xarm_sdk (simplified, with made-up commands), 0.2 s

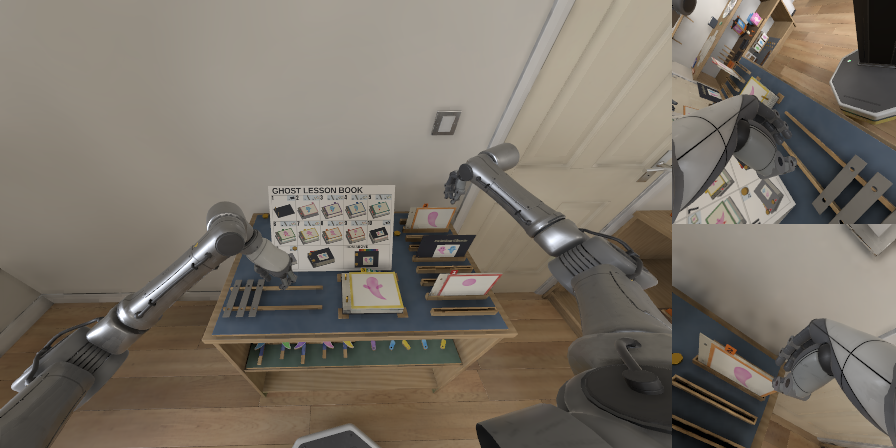R 729 -585 977, -1 0 -100, 98 -18 -1, 18, tips 16 34 134, 25 68 136, 6 68 136, -11 69 132. L 536 75 918, 22 11 -97, 42 89 20, 29, tips 15 -28 134, 26 -73 135, 7 -73 135, -11 -43 71. Base. Head -12 41. Camera 138 -19 1465, 73 -15 -67, -20 -98 0
right.set_servo_cartesian([729.4, -584.8, 977.0, -179.7, 0.1, 79.6])
right.set_gripper_position(146)
right.move_thumb(15.8, 33.6, 133.9)
right.move_index(24.8, 67.8, 135.7)
right.move_middle(6.3, 67.6, 135.5)
right.move_ring(-11.1, 68.6, 131.5)
left.set_servo_cartesian([536.2, 75.1, 918.1, 168.6, 8.4, 153.1])
left.set_gripper_position(234)
left.move_thumb(14.9, -28.4, 134.1)
left.move_index(25.6, -73.1, 135.5)
left.move_middle(6.9, -73.1, 135.4)
left.move_ring(-10.7, -43.2, 71.1)
base.move(0.0, 0.0, 0.0)
head.move(-11.8, 41.5)

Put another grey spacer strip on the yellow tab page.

right.set_servo_cartesian([729.5, -585.1, 976.8, -179.7, 0.1, 79.6])
right.move_thumb(15.1, 33.6, 133.8)
right.move_index(24.3, 67.4, 135.2)
right.move_ring(-11.1, 69.0, 131.6)
left.set_servo_cartesian([546.3, 104.3, 913.0, 173.4, 5.1, 160.2])
left.move_thumb(15.3, -28.5, 134.1)
left.move_index(25.6, -72.7, 135.5)
left.move_middle(6.9, -72.6, 135.4)
left.move_ring(-10.8, -43.7, 70.5)
